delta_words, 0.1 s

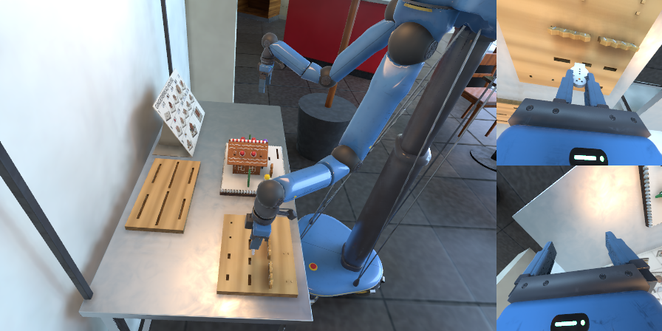R 129 632 1386, 0 100 0, -33 0 -94, 94. L 74 763 528, -10 99 1, -1 1 -100, 25. Base. Camera 872, 4 65 76, 100 -7 0

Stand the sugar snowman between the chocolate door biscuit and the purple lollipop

R right 0 L right 13 up 13 away 41 cw 1 tipright 4 close 24 B500500500
